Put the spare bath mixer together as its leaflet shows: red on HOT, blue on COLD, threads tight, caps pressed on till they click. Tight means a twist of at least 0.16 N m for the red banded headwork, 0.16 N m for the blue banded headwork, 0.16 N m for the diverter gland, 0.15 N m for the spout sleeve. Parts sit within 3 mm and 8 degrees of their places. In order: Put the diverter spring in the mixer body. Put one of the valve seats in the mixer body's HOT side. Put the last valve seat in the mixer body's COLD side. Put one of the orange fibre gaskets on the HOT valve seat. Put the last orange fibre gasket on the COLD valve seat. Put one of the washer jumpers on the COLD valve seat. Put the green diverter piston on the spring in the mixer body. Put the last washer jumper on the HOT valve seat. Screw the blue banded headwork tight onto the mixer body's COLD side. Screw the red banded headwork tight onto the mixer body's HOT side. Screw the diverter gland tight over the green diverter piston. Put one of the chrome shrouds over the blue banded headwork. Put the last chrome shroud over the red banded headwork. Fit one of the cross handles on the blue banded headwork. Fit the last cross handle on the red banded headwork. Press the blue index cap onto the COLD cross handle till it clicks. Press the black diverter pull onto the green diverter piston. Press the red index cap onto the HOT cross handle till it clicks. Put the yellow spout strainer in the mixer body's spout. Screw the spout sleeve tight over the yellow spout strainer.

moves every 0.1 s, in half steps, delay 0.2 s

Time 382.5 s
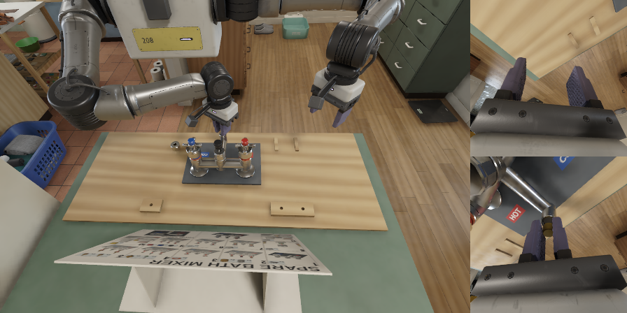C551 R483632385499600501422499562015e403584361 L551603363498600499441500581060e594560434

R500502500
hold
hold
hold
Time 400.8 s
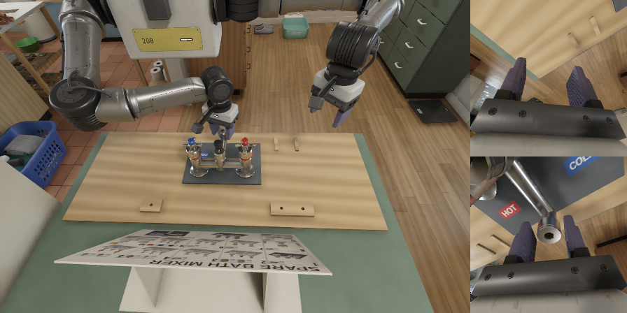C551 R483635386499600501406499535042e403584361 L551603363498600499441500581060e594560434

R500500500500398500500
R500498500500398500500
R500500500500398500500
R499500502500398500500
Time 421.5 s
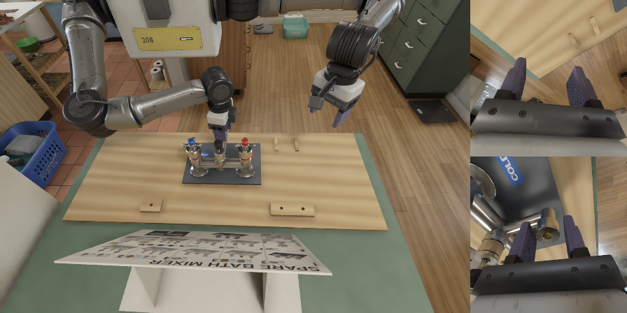C551 R484635383500600501525499597042e402596365 L551603363498600499441500581060e594560434

R501500498501418498500
R500500500498404499500
R499500502498398499500
R500500500500398500500
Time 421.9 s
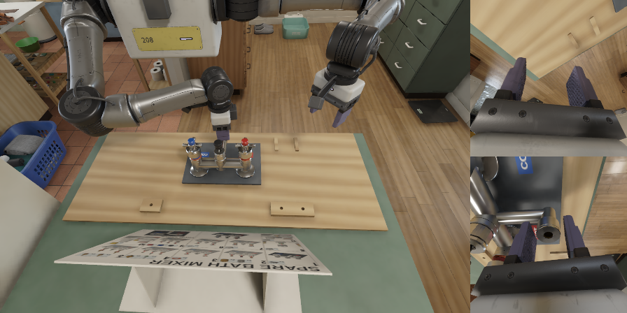C551 R484635384500600501484499599042e402592364 L551603362498600499441500581060e594560434

R500500500502398501500e503478493
R500500500500398500500e502480494
R499500502500398500500e504478495
R500498500500396500500e504474495
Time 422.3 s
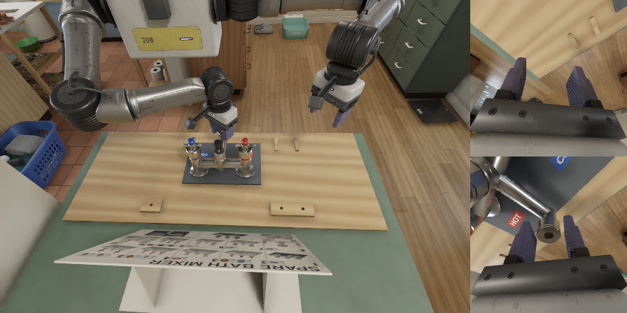C551 R483635385500600501420499560042e403585362 L551603362498600499441500581060e594560434

R501500498500398500500e504478495
R501500498500398500500
R500500500500398500500
R498500499500398500500
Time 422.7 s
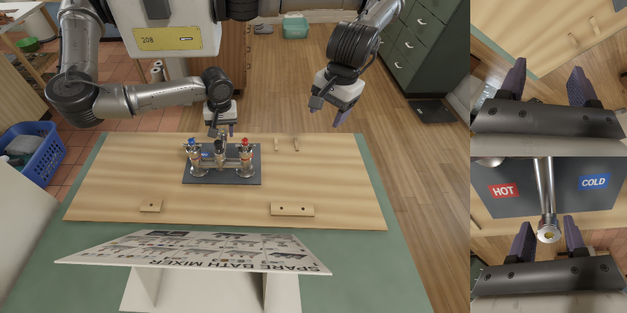C551 R482635386499600500401499488042e404580361 L551603362498600499441500581060e594560434

R498500499500398500500
R500500500500398500500
R502500501500398500500
R502500501500410500500
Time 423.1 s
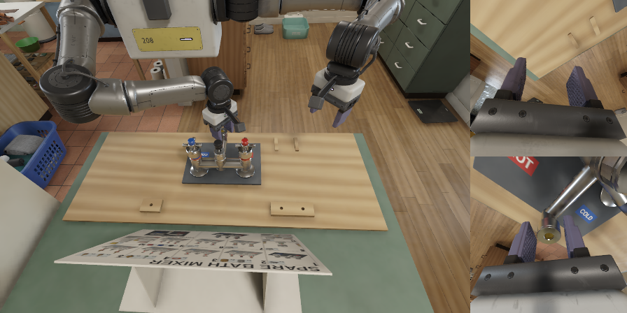C551 R480635385500600500437499422042e405576360 L551603362498600499441500581060e594560434

R502500501500430500500
R500500500500454500500
hold
R500500500500496500500
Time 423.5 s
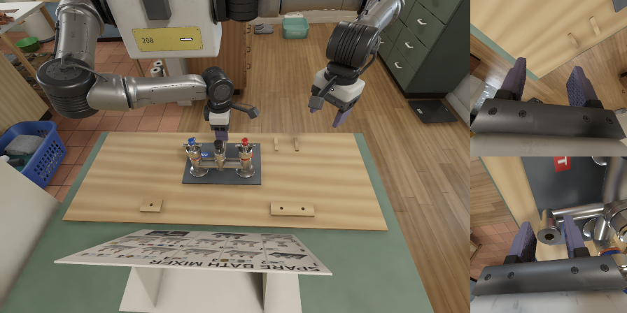C551 R480635384500600499498499400042e406572360 L551603362498600499441500581060e594560434

hold
hold
R500500500500500500494
hold
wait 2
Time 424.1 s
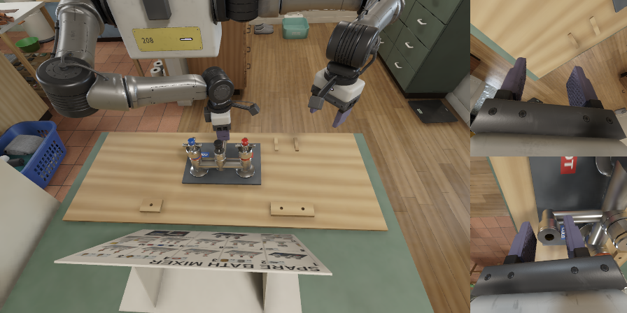C551 R480635384500600499507499400042e406572360 L551603362498600499441500581060e594560434

R500500500500500500494
hold
R499500502500500500494
hold
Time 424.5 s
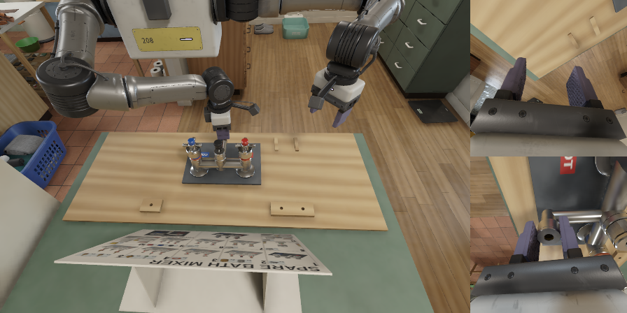C551 R480635384500600499507499400031e406572360 L551603362498600499441500581060e594560434

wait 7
R500502500500504500500
R500502500500522500500
R500502500500544500500
R500502500500572500500
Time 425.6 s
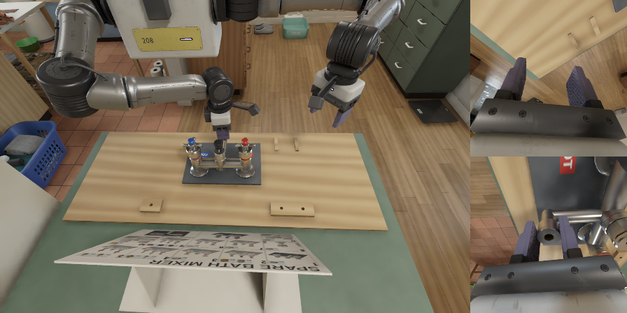C551 R480635384500600499504499400031e406572360 L551603362498600499441500581060e594560434

R500502500500592500500e495522502
R499502502500600500500e495526502
R499502502500602500500e495522502
R499502502500604500500e497522503
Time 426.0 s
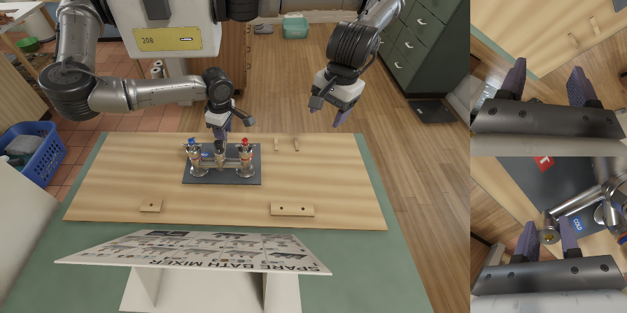C551 R480635385500600499450499414031e405574360 L551603362498600499441500581060e594560434

R501502503500602500500e496522505
R500502504500602500500
R500502504500604500500
R500502504500602500500
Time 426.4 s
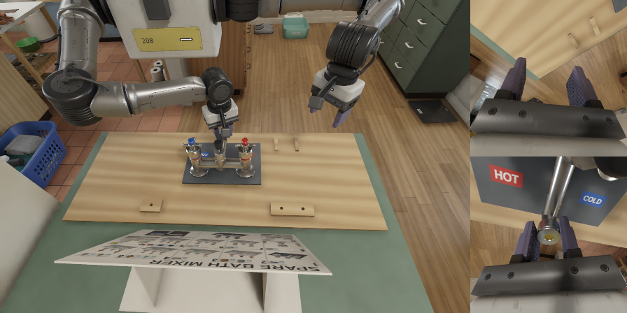C551 R481635385499600500404499473031e404579360 L551603362498600499441500581060e594560434

R502502505501602498500
R503502503501602498500
R503500503501602498500
R505500504501604498500
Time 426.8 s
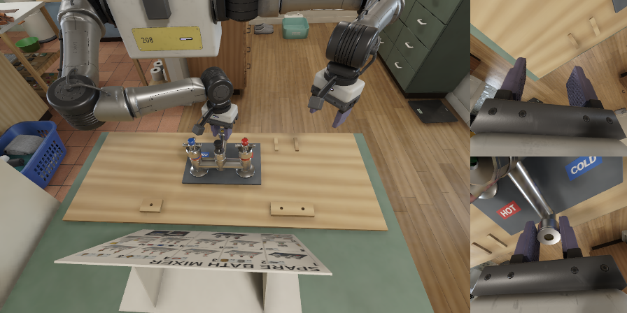C551 R482635385499600500412499547031e403583361 L551603362498600499441500581060e594559434

R505500504501604498500e498538510
R506502502501602498500
R504502502501598498500
R504502502501580498500
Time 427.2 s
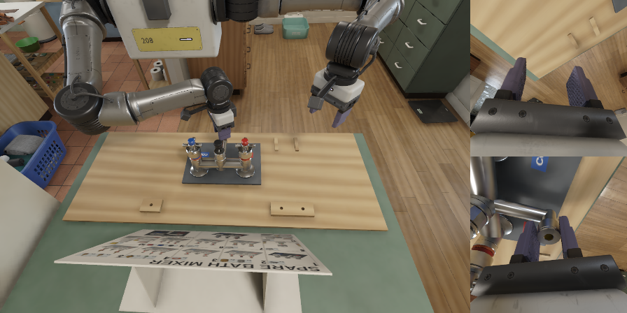C551 R483635384500600501470499595031e402590363 L551603362498600499441500581060e594560434

R504502500500560500500
R504502500500532500500
hold
hold
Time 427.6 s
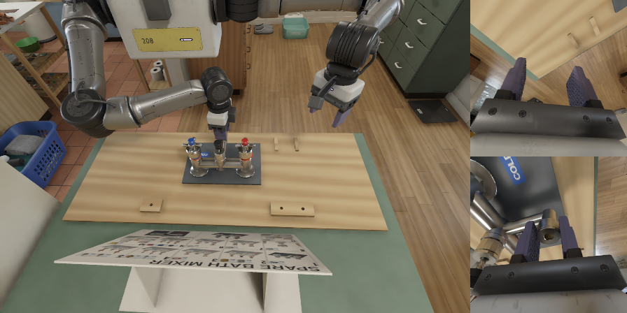C551 R483635383500600500523500597031e402595365 L551603363498600499441500581060e594560434

R504502502501500498514
R504502502501500498512
hold
hold
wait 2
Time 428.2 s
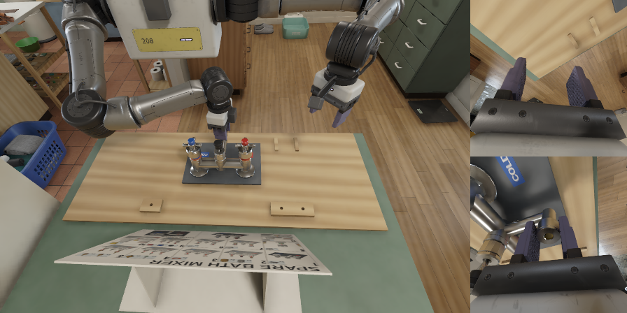C551 R483635383501600501525499597032e402596365 L551603362498600499441500581060e594560434

hold
R499498497
R499498497500496500500
R500498500500478500500
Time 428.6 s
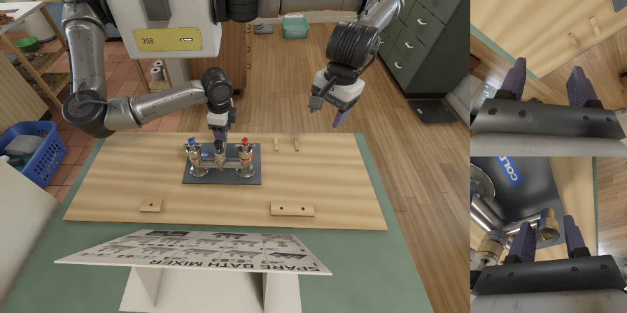C551 R484635383501600501524499597042e402596365 L551603362498600499441500581060e594560434

R500500500500456500500
R501500498500430500500
R501500498500410500500
R500498500500400500500
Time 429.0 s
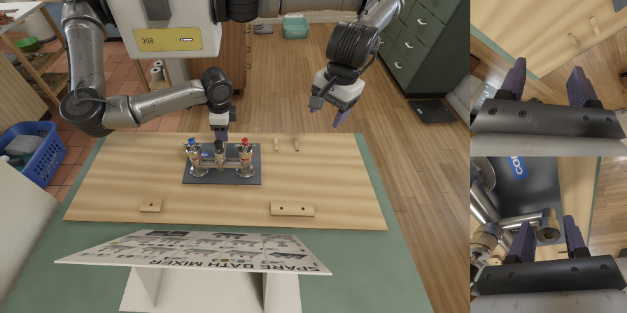C551 R484635383501600501501499600042e402594364 L551603363498600499441500581060e594560434

R500498500500398500500
R500500500500398500500e502478494
R500500500500398500500
R499500502500398500500
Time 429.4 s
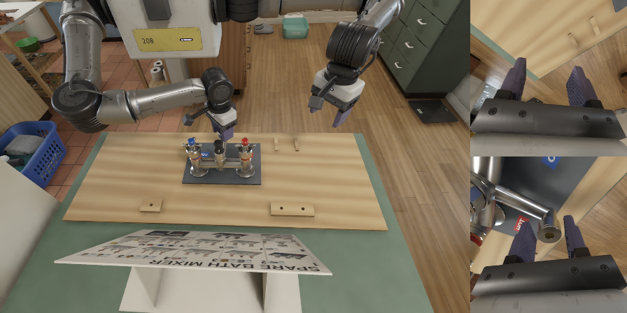C551 R483635385500600501433499574042e403587362 L551603362498600499441500581060e594560434

R500500500500398500500
R500500500500398500500
R500500500500398500500
R500500500500398500500
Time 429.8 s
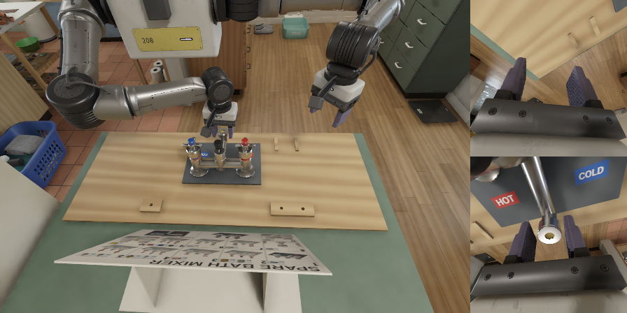C551 R482635386499600500400499507042e404582361 L551603362498600499441500581060e594560434

R498500499500398500500
R500500500500398500500
R500498500500398500500
R500500500500398500500
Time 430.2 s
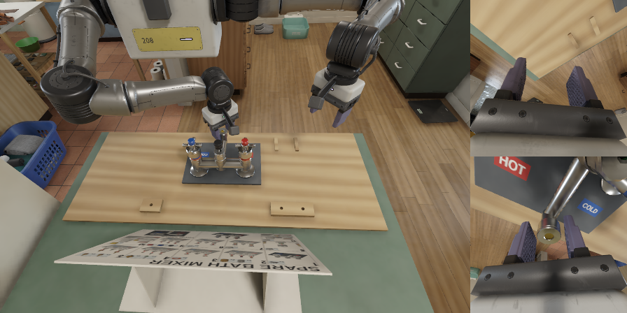C551 R481635385499600500423499436042e404577360 L551603363498600499441500581060e594560434

R502500501500402500500e503490499
R502500501500418500500
R500500500500440500500
R500500500500468500500
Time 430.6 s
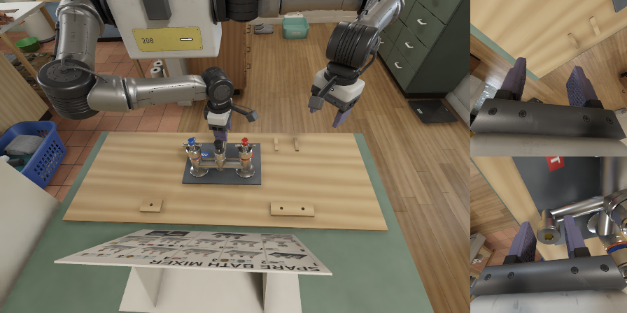C551 R480635384500600499486499401042e405573360 L551603362498600499441500581060e594560434

hold
R500500500
hold
R500500500500500500491
hold
